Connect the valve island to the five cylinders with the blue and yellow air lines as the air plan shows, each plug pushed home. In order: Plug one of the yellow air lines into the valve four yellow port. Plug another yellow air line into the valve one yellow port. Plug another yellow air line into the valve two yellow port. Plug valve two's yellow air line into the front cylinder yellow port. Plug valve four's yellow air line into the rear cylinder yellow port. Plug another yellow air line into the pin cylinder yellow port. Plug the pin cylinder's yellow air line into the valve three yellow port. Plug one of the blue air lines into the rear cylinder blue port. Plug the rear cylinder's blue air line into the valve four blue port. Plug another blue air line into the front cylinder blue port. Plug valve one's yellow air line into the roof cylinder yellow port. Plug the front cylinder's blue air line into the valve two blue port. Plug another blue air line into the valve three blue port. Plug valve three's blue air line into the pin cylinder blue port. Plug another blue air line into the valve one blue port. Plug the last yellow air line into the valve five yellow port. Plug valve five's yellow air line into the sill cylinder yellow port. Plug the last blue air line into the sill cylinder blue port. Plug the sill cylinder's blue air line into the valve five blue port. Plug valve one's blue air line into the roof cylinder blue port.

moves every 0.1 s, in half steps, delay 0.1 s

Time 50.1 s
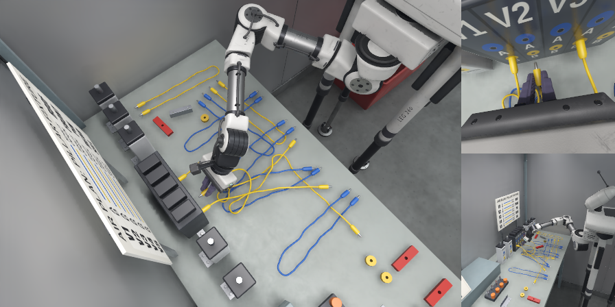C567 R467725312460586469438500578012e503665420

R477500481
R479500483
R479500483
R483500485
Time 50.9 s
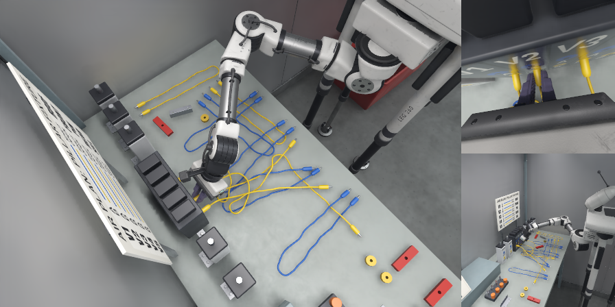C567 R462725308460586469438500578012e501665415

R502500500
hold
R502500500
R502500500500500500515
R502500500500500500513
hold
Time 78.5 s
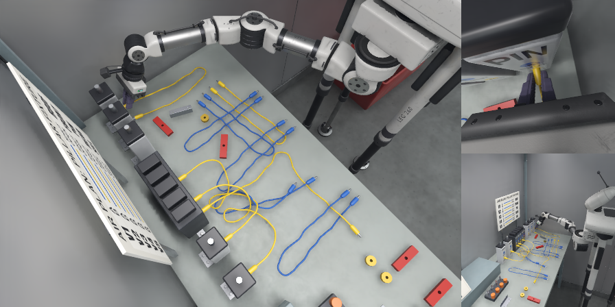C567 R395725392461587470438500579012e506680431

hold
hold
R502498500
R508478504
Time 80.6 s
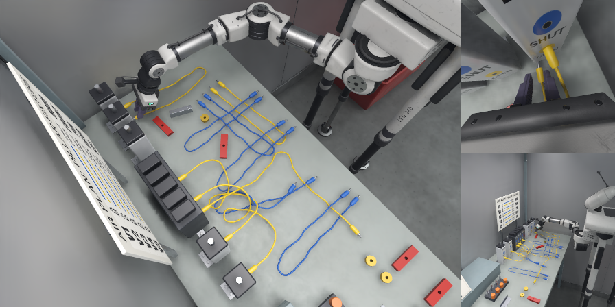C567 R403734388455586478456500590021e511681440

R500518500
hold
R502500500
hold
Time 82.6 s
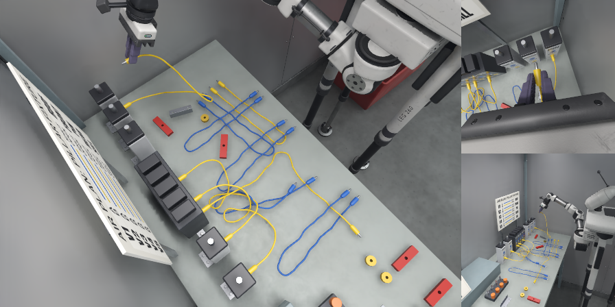C567 R420660389458587473446500584012e520648442

R565436411500494500500e491490479
R578476396500494500500e492504492
R582516390500492500500e494514504
R582544392e498516508
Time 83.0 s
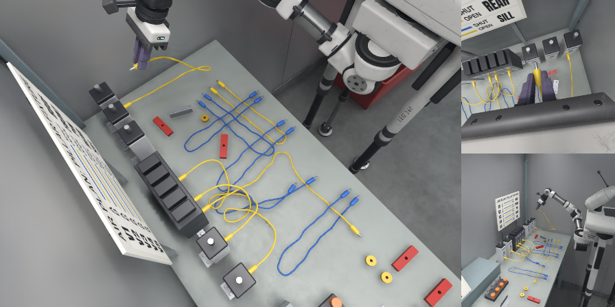C567 R435649370459586471442500582012e518645437

R579568402500494500500e495524510
R577588412e493530510
R568604424498496498500e491536512
R564614433498496498500e489542511
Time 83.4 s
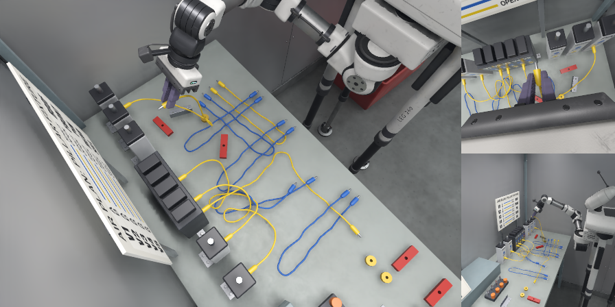C567 R451663350459586470440499580012e517650439

R559620441e488544507
R555624447e486544501
R553622451500498498500e486542499
R552620455e484542495
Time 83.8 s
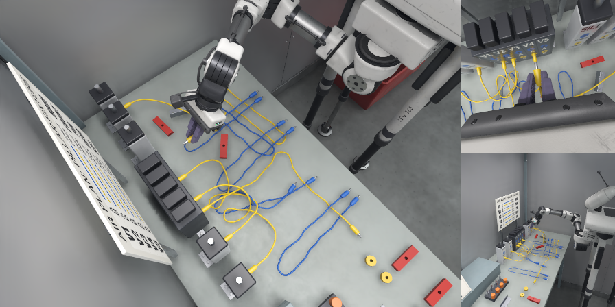C567 R463688338460586469438500579012e514658440

R544618462e484544495
R530616468e482548491
R504602468e479546481
R482586465e476544471
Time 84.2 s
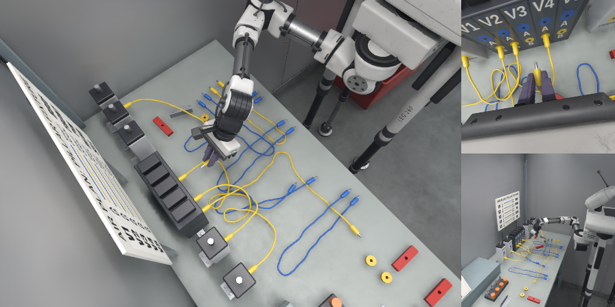C567 R471713331461587469438500578012e511667438

R472564468e478532467
R471544474e483522473
R481522485
hold
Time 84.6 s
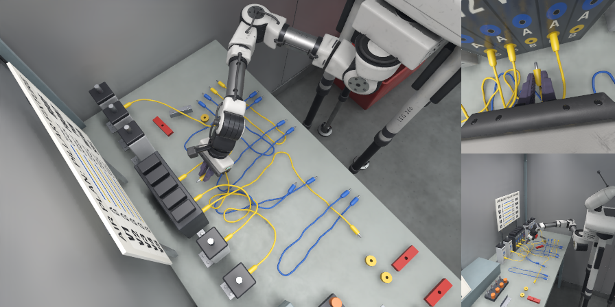C567 R466725324461587469438500578012e506674432

hold
hold
hold
hold
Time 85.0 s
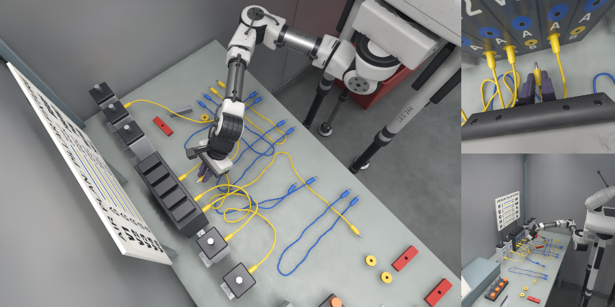C567 R465725324461587469438500578012e506675431

hold
hold
hold
R485498489500498500500
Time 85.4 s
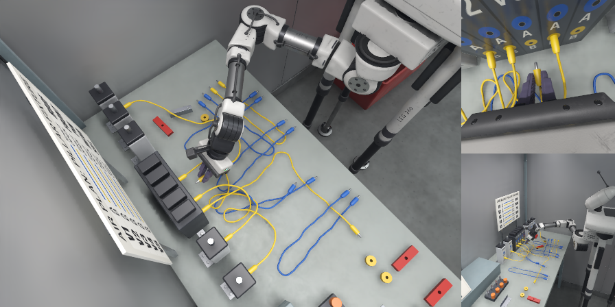C567 R465725324461587469438500578012e506675431

R471498478
R465500472
R467500474
R471498476e489494473
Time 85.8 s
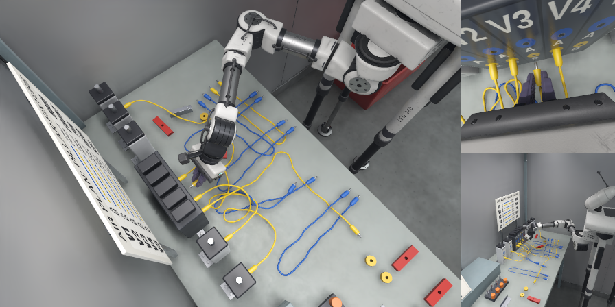C567 R460725320462587469437500578012e504676427

R477498481500500500500
R479498483
R479498483
R481498485
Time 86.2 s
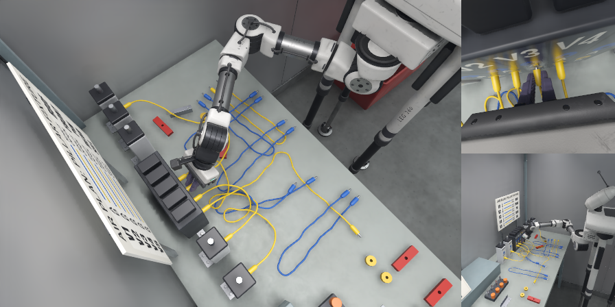C567 R456725316463588470437500578012e502675422

R488498491
R494498496
R500498500
hold
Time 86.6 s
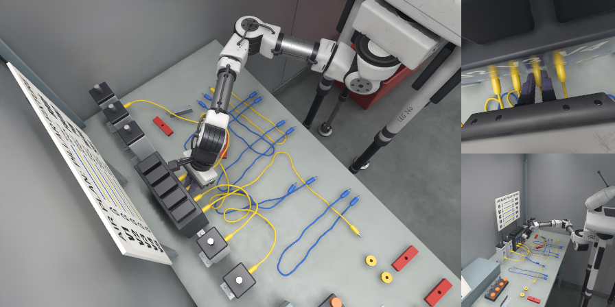C567 R455725316462588470437500578012e502675421

R500498500
hold
hold
R500498500500500500514
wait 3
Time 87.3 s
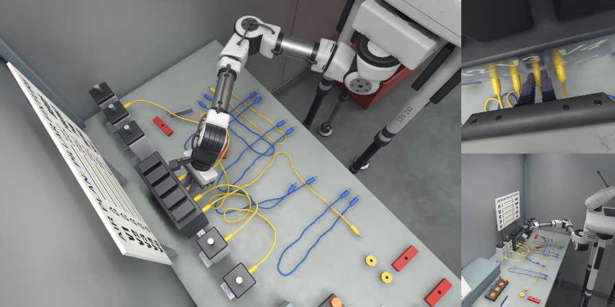C567 R455725316462587469437500578012e502675421

hold
hold
R506490504
R515468513
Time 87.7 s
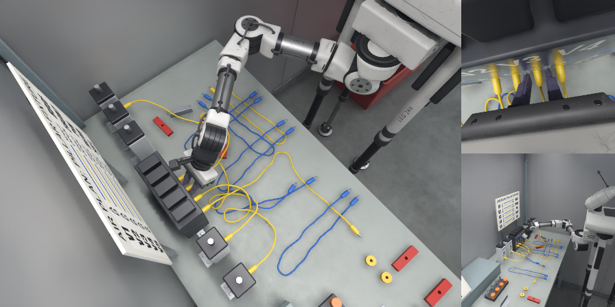C567 R455725316462587469437500578026e502675421

R531446520500492500500e514472531
R549432523500478500500e520466539
R561442515500458500500
R568468502500438500500
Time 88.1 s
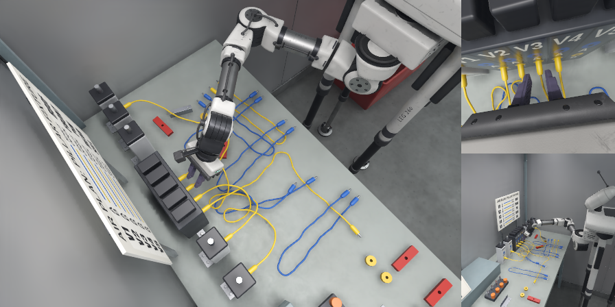C567 R461715320464587466432500573026e504670427

R571494492500424500500
R569504490500418500500e505544518
R569506492500416498500
R571506492500416498500e494540494
